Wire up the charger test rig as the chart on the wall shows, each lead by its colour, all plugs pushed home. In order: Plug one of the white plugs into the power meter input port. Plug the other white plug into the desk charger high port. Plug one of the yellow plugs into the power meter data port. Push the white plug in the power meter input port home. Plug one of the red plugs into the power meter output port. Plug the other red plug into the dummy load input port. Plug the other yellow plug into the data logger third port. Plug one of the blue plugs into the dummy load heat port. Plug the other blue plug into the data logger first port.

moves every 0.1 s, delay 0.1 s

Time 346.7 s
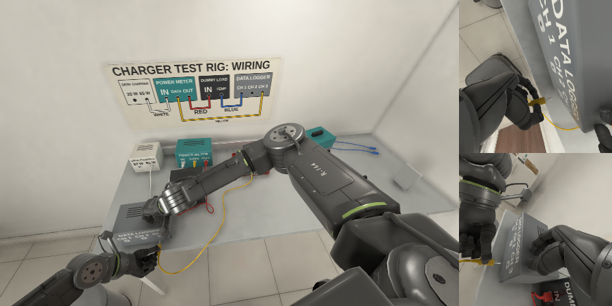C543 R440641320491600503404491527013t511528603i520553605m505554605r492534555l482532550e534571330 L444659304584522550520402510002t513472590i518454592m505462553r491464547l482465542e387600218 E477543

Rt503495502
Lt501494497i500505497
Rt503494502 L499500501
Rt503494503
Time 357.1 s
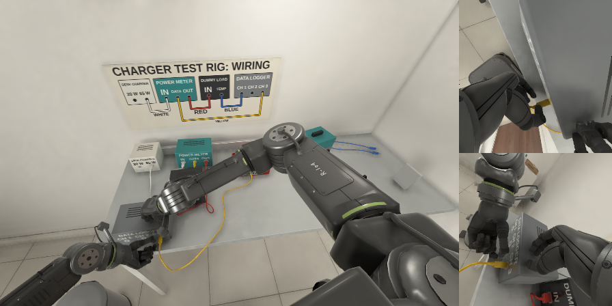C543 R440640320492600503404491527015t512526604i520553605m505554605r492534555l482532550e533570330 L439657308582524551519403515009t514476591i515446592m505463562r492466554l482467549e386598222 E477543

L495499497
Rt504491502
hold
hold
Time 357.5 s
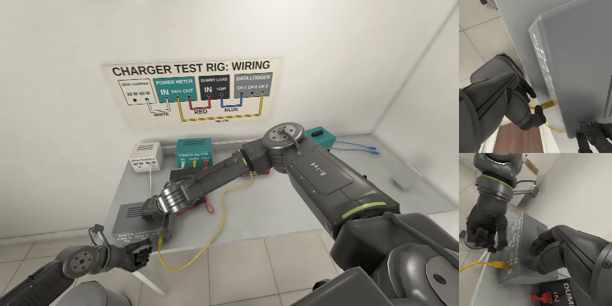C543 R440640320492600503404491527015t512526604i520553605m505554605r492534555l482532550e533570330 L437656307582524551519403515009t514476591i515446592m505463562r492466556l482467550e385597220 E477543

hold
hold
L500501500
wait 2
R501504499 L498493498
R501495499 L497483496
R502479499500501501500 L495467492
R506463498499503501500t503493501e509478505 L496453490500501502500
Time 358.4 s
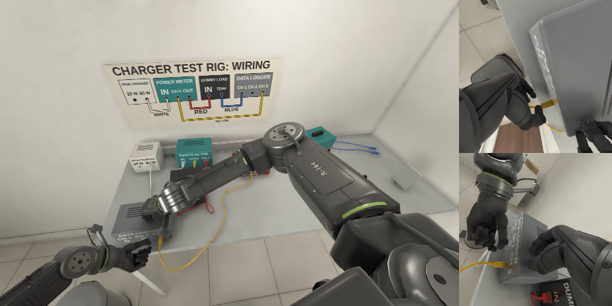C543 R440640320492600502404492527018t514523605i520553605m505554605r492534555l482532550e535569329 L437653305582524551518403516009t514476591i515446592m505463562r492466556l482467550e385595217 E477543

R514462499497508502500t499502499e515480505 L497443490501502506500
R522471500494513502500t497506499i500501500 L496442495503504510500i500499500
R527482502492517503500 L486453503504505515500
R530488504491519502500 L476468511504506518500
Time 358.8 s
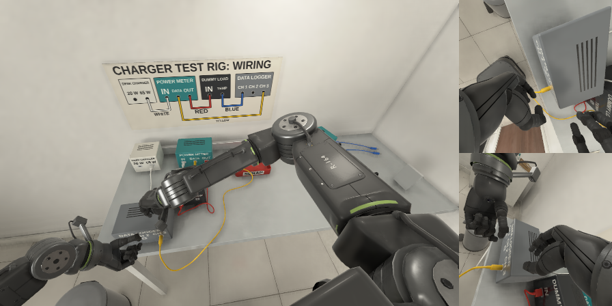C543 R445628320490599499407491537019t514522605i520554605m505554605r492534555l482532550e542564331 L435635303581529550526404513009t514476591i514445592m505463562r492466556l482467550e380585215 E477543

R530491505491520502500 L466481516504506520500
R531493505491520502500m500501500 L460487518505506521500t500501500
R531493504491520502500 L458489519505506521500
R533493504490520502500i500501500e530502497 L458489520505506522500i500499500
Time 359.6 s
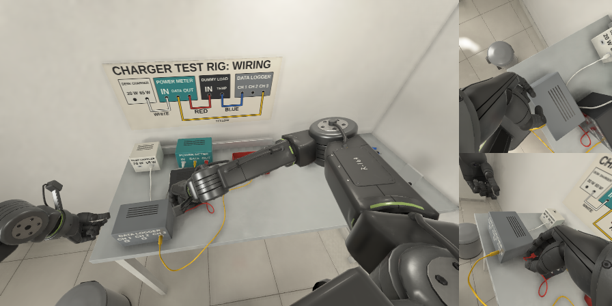C543 R464623322481597485433499574018t513524605i520555605m505555605r492534555l482532550e560567329 L410626314568559544566425498011t514477591i515444592m505463563r492466556l482467550e378580221 E477543

R532494505491520502500t500499500e529498493 L460490521505506523500
R531493504491520502500i500501500 L460489522505506523500i500499500
R531493504491520502500 L459490522505506523500
R530494504491520502500m500501500 L459491521505506522500t500501500
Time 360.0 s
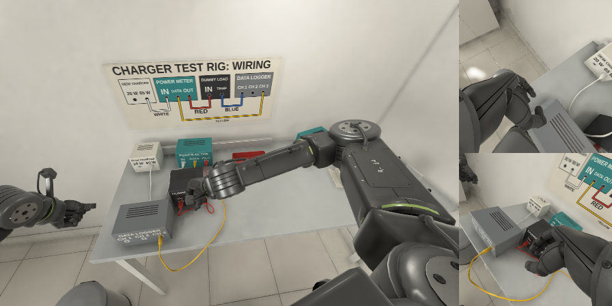C543 R476621324474594479454507589020t513523604i520555605m505555605r492534555l482532550e573566326 L394623322552574543584447488012t514478591i515443592m505463563r492466556l482467550e378577226 E477543

R530494503491520502500 L460492521505506522500
R531493503490521502500t500499500i500501500 L461492521506506522500e501495512
R532492503490520502500 L461492520506506522500
R532491504491520503500 L462493519506506522500t500501500i500499500
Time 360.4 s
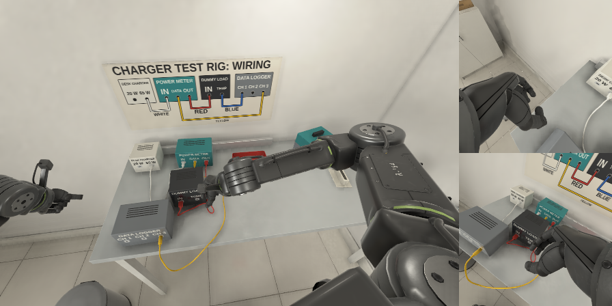C543 R486618325466591476477516596021t513522604i520556605m505556605r492534555l482532550e582565322 L379620330536582544593471479013t514479591i515443592m505463563r492466556l482467550e378576229 E477543

R533492504491520502500 L465493518505506521500
R532493503491520502500m500501500 L468494515504505518500
R531493502491520502500 L475496511503504514500
R530492501491520502500t500499500i500501500 L482498508503502510500
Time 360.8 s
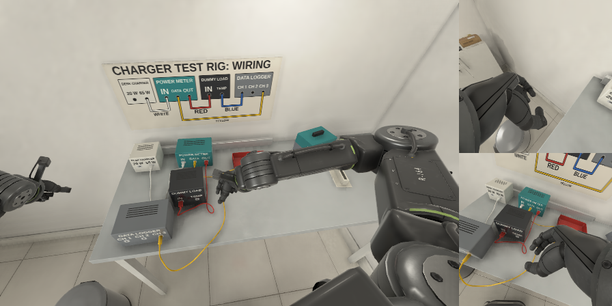C543 R495616327458588476496525597022t513522604i520557605m505557605r492534555l482532550e589564318 L368618335521586546596491472014t514479591i514442592m505463563r492466556l482467550e379576232 E477543

R530492501490520502500
R530492502490520502500
R529493502491518502500
R525494502493516502500
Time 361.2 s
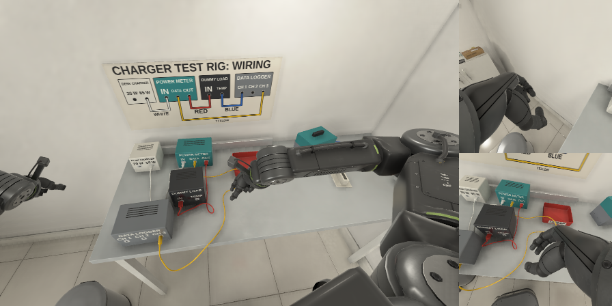C543 R505613327450584477518536592024t513521604i520558605m505557605r492534555l482532550e598562312 L363618338515587548596500470014t514479591i514442592m505463563r492466556l482467550e379576233 E477543

R519495501495512501500
R513497501496508501500
R507498500498504500500
R503499500
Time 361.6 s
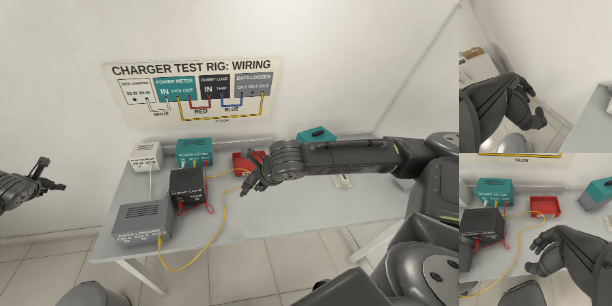C543 R512611328445581479531543585024t513521604i520558605m505557605r492534555l482532550e603560307 L363618338515587548596500470014t514479591i514442592m505463563r492466556l482467550e379576233 E477543

L500499499
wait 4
L501499498
L501498498
hold
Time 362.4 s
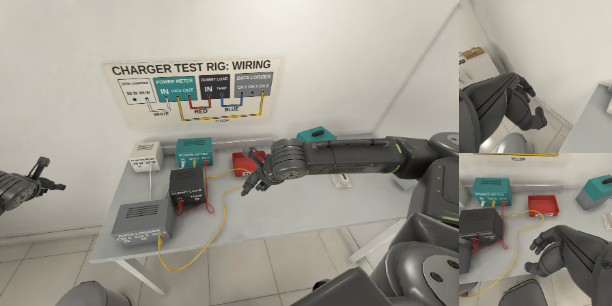C543 R512611328445581480533543584024t513521604i520558605m505557605r492534555l482532550e603560307 L363618337515587548596500471014t514479591i514442592m505463563r492466556l482467550e379576233 E477543

hold
hold
hold
B501496494
B503489482
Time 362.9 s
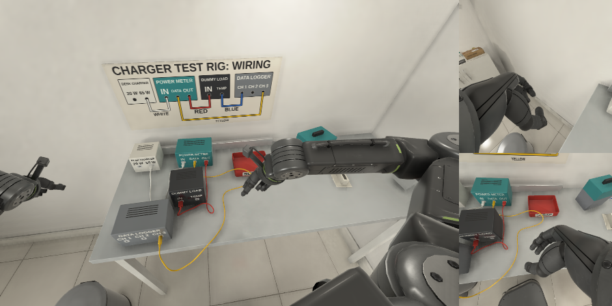C543 R513611329445581480533543584024t513521604i520558605m505557605r492534555l482532550e604560307 L363618337515587548596500470014t514479591i514442592m505463563r492466556l482467550e379576233 E477543

B505482469
B506475457
B508468447
B509462438
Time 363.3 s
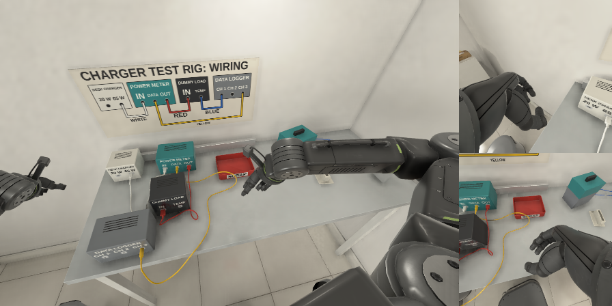C543 R513611329445581480533543584024t513521604i520558605m505557605r492534555l482532550e601560308 L364618338515587548596500470014t514479591i514442592m505463563r492466556l482467550e378576230 E477543

B509458430
B509455425
B510453422
B511453422
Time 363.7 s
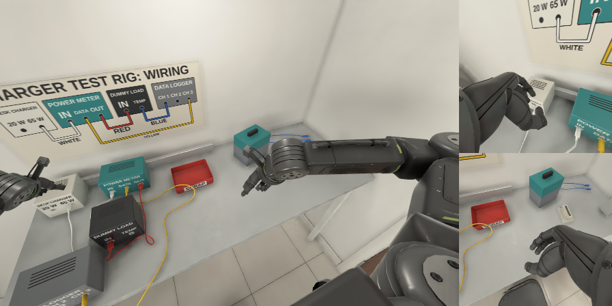C543 R513611328445581480533543584024t513521604i520558605m505557605r492534555l482532550e599560308 L363618337515587548596500470014t514479591i514442592m505463563r492466556l482467550e377576227 E477543

B510454423
B509456427
B509460434
B508465442
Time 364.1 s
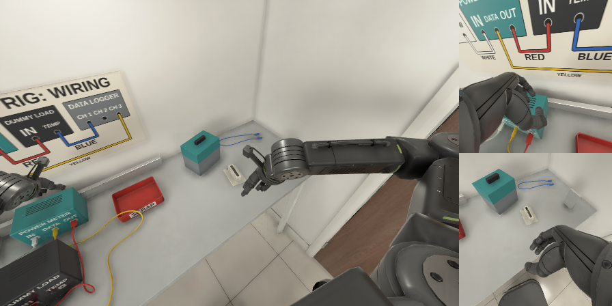C543 R512611328445581479532543584024t513521604i520558605m505557605r492534555l482532550e599560307 L363618337515587548596500470014t514479591i514442592m505463563r492466556l482467550e377576227 E477543

B507471452
B505478463
B504486475
B502493488
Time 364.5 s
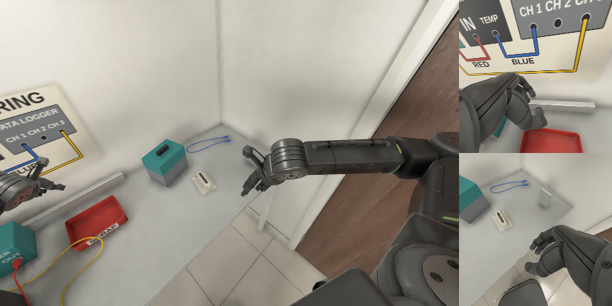C543 R512611328445581479532544584024t513521604i520558605m505557605r492534555l482532550e601560306 L363617337514587548596500471014t514479591i514442592m505463563r492466556l482467550e377576230 E477543

B503497492
B508495485
B515489472
B521483459
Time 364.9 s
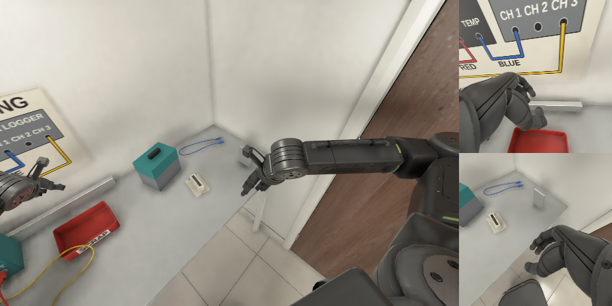C543 R513611329445581480533543584024t513521604i520558605m505557605r492534555l482532550e603560309 L363617338515586548596500471014t514479591i514442592m505463563r492466556l482467550e379576232 E477543

B527478447
L504499502 B532474438
B535471431
B537469425
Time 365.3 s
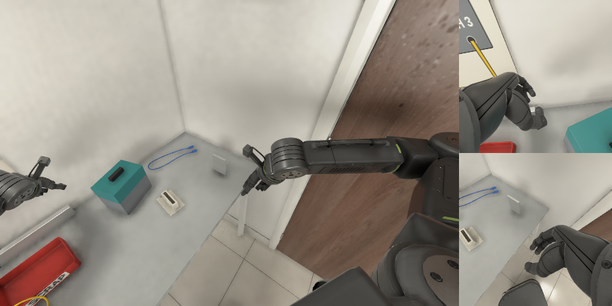C543 R513611329445581480533543584024t513521604i520558605m505557605r492534555l482532550e600560307 L363618338515587548596500470014t514479591i514442592m505463563r492466556l482467550e378576228 E477543

B538468422
B538468423
B537469425
B535471430
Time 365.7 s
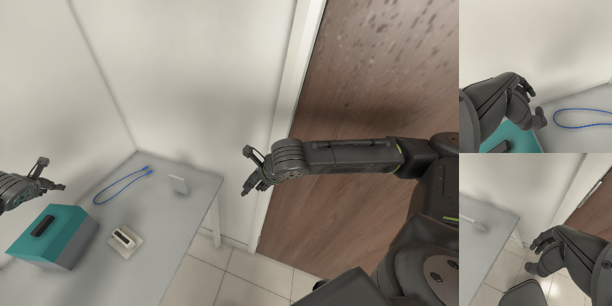C543 R513611328445581480533543584024t513521604i520558605m505557605r492534555l482532550e600560307 L363618337515587548596500470014t514479591i514442592m505463563r492466556l482467550e378576226 E477543

B532474437
B527478446
B521483457
B515488469
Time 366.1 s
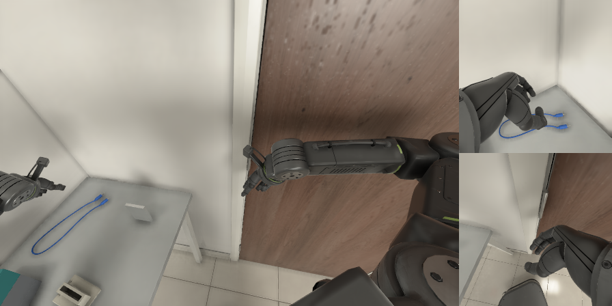C543 R512611328445581479532544584024t513521604i520558605m505557605r492534555l482532550e601560306 L363618337514587548596500470014t514479591i514442592m505463563r492466556l482467550e378576228 E477543

B509493482
hold
hold
hold
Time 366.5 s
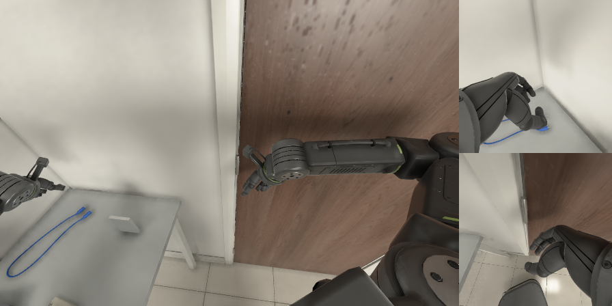C543 R512611328445581480532543584024t513521604i520558605m505557605r492534555l482532550e603560306 L363617337514587548596500471014t514479591i514442592m505463563r492466556l482467550e379576232 E477543

hold
hold
hold
hold
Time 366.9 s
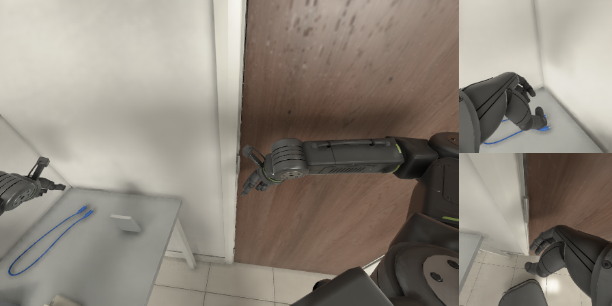C543 R512611328445581480533543584024t513521604i520558605m505557605r492534555l482532550e603560307 L363618337515587548596500470014t514479591i514442592m505463563r492466556l482467550e379576233 E477543

hold
hold
hold
hold
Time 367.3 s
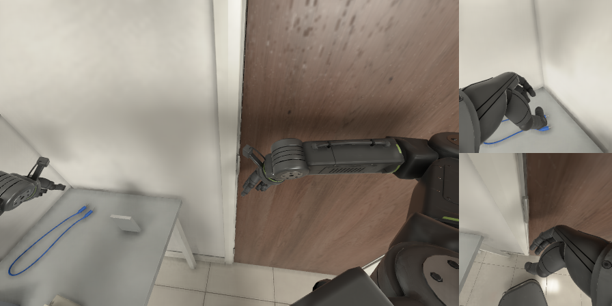C543 R512611328445581480533543584024t513521604i520558605m505557605r492534555l482532550e603560307 L363618337515587548596500470014t514479591i514442592m505463563r492466556l482467550e379576233 E477543

E502500
E516502
E545505
E579508
E607511
E620512
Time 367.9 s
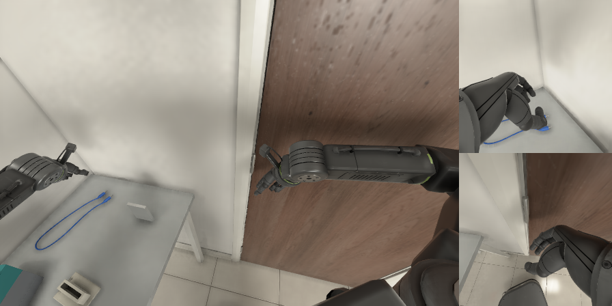C544 R527611326443581488545543578024t513521604i520558605m505557605r492534555l482532550e613560291 L380617356521587545590500457014t514479591i514442592m505463563r492466556l482467550e381576251 E485544

E613511
E588508
E553505
hold
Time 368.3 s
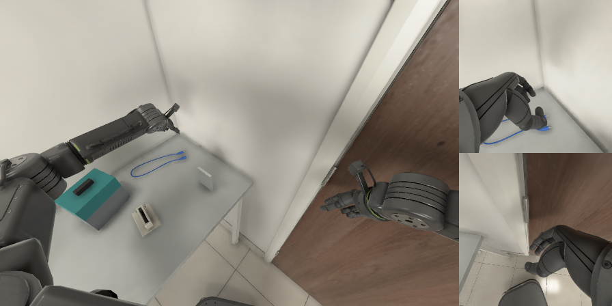C547 R568610303443581515575543549024t513521604i520558605m505557605r492534555l482532550e629559233 L451616398540587530560500420014t514479591i514442592m505463563r492466556l482467550e403575304 E513547

hold
hold
hold
hold
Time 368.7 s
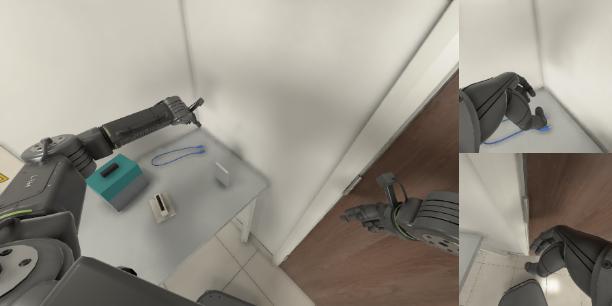C547 R574610297445581520580543542024t513521604i520558605m505557605r492534555l482532550e628559222 L466616402542587527553500415014t514479591i514442592m505463563r492466556l482467550e410574312 E518547

hold
L499504498
L498511498
L496524498500501500500
L495537497500502500500t500499500i500501499
L494550498500503500500
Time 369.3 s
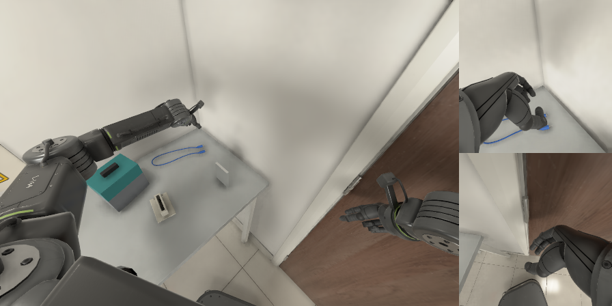C547 R574610297445581520580543542024t513521604i520558605m505557605r492534555l482532550e628559222 L466620401542587527553500415014t514479591i514442592m505463563r492466556l482467550e410576312 E518547

L493558498
L492561499500502500500e512522497
L492560498500502500500e514522498
L495555499e517521499
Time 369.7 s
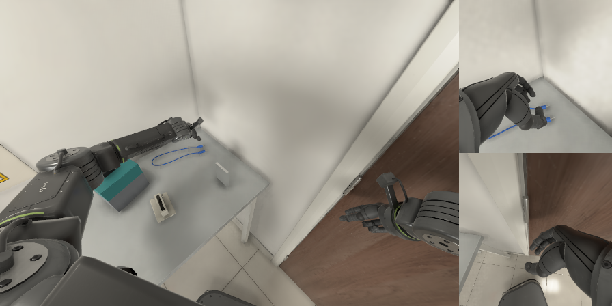C547 R574610297445581520580543542024t513521604i520558605m505557605r492534555l482532550e628559222 L463641401543587525550500413013t514479591i514443591m505463563r492466556l482467550e414584310 E518547

L498548499501501500500e520521500
L502537500
L504525501
L503514500
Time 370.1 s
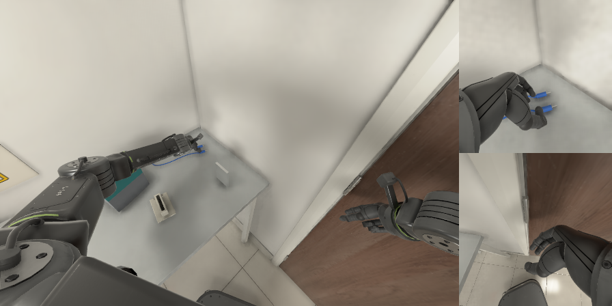C547 R574610297445581520580543542024t513521604i520558605m505557605r492534555l482532550e628559222 L463655401544587524549500413013t514479591i514443591m505463563r492466556l482467550e418589310 E518547

L502505500500500501500
L501501499
hold
hold
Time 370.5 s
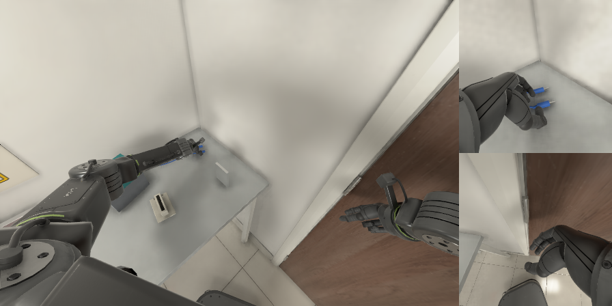C547 R574610297445581520580543542024t513521604i520558605m505557605r492534555l482532550e628559222 L464659402543587524549500413013t514479591i514443591m505463563r492466556l482467550e421591310 E518547

L502502501500504500500t500499500i500501500
L504506504500508500500t500496499i500504499m500500498r500500499l500500499
L505511505500510500500t500499500i500501500m500500499r500500499l500501500
L504515505501509500500m500500501r500500501l500500501
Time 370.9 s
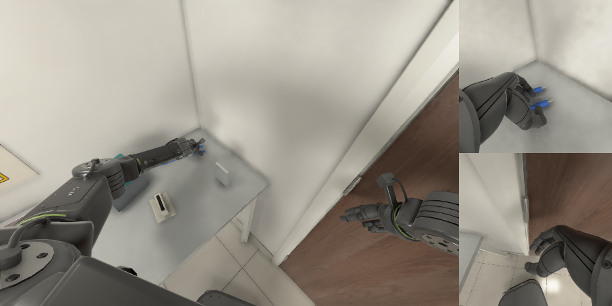C547 R574610297445581520580543542024t513521604i520558605m505557605r492534555l482532550e628559222 L465660403544587522544500410010t514477590i515445591m505463562r492466555l482467550e422591311 E518547

L502514503501506500500i500498501m500500501r500500501l500500501
L501511501t500501500
hold
hold
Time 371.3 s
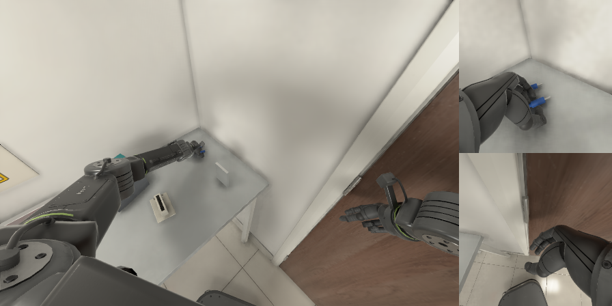C547 R574610297445581520580543542024t513521604i520558605m505557605r492534555l482532550e628559222 L466665404546587519537501407012t514477590i515443592m505463562r492466556l482467551e427593312 E518547

hold
hold
L500500499
L500501499
hold
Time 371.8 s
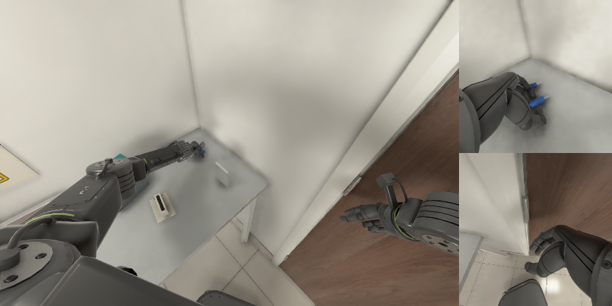C547 R574610297445581520580543542024t513521604i520558605m505557605r492534555l482532550e628559222 L466666404546587519538501407012t514478590i515443592m505463562r492466556l482467551e428593312 E518547

L499501498
Lt500495500i500505500
hold
L500500499i500505500
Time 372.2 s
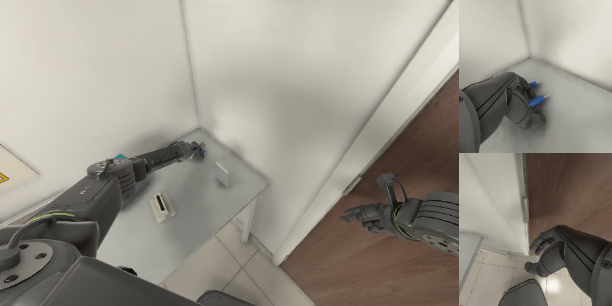C547 R574610297445581520580543542024t513521604i520558605m505557605r492534555l482532550e628559222 L465666404546587519538501407009t515475590i515445592m505463562r492466556l482467551e428593312 E518547

Li501505500
L500501499i501505500
Lt500499500i501505500
Lt500501500i500502499
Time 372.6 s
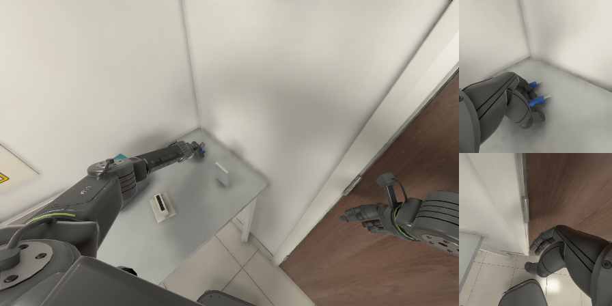C547 R574610297445581520580543542024t513521604i520558605m505557605r492534555l482532550e628559222 L465666404546587519538501407003t515473590i516451592m505463562r492466556l482467551e428593312 E518547

L500500499t500496498i500506497m500500499r500500498l500500498
Lt501491496i502509495m500500497
Lt501490496i502510495r500500497l501500498
L500500499t500492497i501508496m500500497l501500498
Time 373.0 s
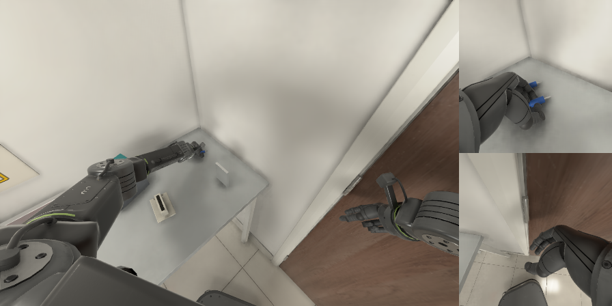C547 R574610297445581520579543542024t513521604i520558605m505557605r492534555l482532550e628559222 L466666404546587519538501407002t515472590i517453591m505463560r492466554l482467549e428593312 E518547

Lm500500497r500500498
Lt500496499i501504498r500500498l500500498
Lt500495498i501505498m500500497r500500498l500500498
Lt500494498i501507497r500500498
Lt500492497i501508496m500500498r500500498l500499498
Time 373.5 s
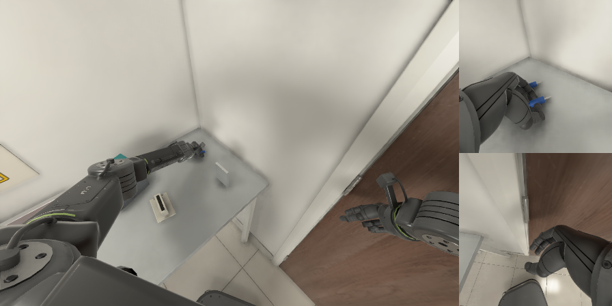C547 R574610297445581520580543542024t513521604i520558605m505557605r492534555l482532550e628559222 L466666404546587519538501407002t515472590i515453591m505463556r492466551l482467546e429593312 E518547

Lt501491496i502509495m500500498r500500498
Lt501490496i502510495r500499498l500499498
Lm500499498
Lt501488495i501511494
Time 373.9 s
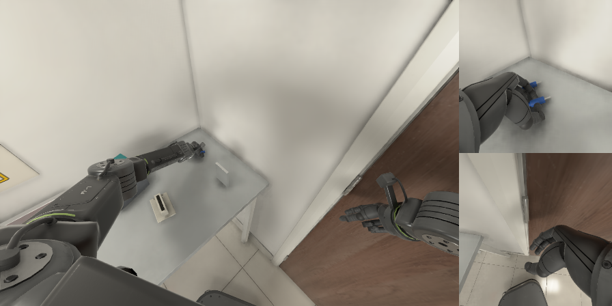C547 R574610297445581520580543542024t513521604i520558605m505557605r492534555l482532550e628559222 L466666404546587519538501407001t515472590i517453592m505463554r492466549l482466544e429593312 E518547

L499499498i501512493r500499499l500499499
L499496498t501488494
L499492499
L499486499t501490496i501510495r499499499
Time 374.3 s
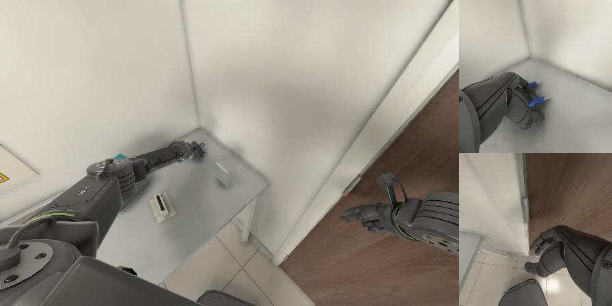C547 R574610297445581520579543542024t513521604i520558605m505557605r492534555l482532550e628559222 L465666404546587519538501407002t515472590i516453592m505462553r492465548l482465543e428593312 E518547

L499479499t501494498i501506497
L501472498499500499500
L503466494498499497500
L506460489496498495500t501493497
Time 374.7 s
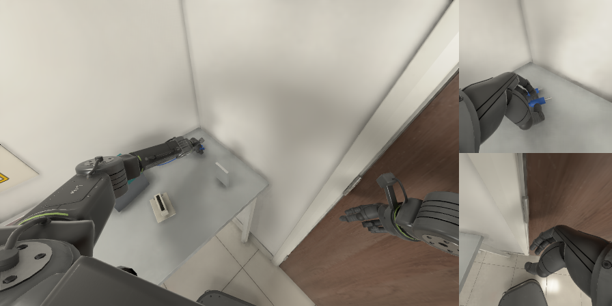C547 R574610297445581520579543543024t513521604i520558605m505557605r492534555l482532550e628559222 L465659404546587519538500407002t514472591i517453592m505462553r491464547l482465543e424591312 E518547

L510453482494496492500t501492496i500508495
L514446478492495490500t501490496i501509495e473476498
L517442477491495489500t501489495i502510494
L518441476490495489500t501488494i502511493
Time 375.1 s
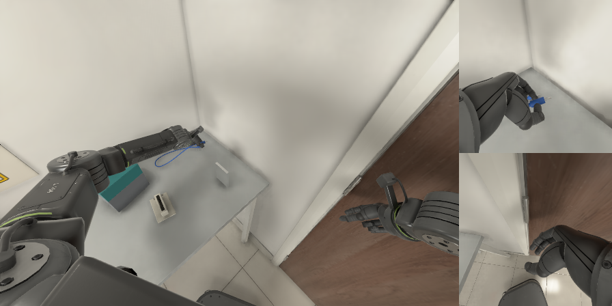C547 R574610297445581520579543542024t513521604i520558605m505557605r492534555l482532550e628559222 L470640397554583516543489410002t514472591i517453592m505462553r491464547l482465543e412582310 E518547

L518442475490495489500t502487493i501512492
L518445472490494489500i501512493
L519449468490494489500
L520452465490494488500
